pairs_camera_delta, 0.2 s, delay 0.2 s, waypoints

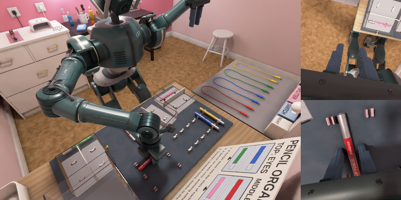R 4 223 598, 3 71 70, 69 49 -54, 28. L 199 -350 696, 3 71 70, -76 47 -45, 28. Base. Camera 599, -3 -71 -70

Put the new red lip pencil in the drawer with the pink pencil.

R: position x=+0 y=-1 z=-1 grip=-28 | L: position x=-1 y=+0 z=+0 rotation rx=+0.0 ry=+0.1 rz=-0.1 | base forward=+0 left=+0 turn_left=+0.0
